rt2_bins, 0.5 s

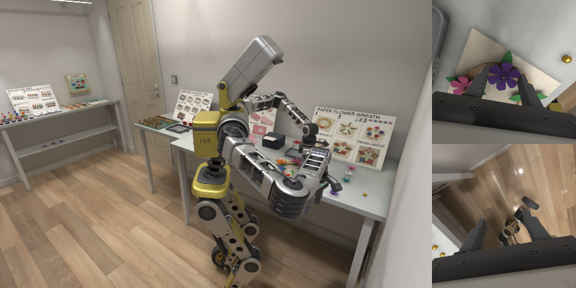R 351 -225 92, 0 0 -100, -72 -70 0, 66. L 423 173 41, 0 0 -100, -25 -97 0, 52. Base. Camera 96 -962 672, -12 91 -40, 99 12 -4

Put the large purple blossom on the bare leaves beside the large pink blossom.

0 128 128 128 128 128 128 103 128 128 121 128 128 126 103 128 128 128
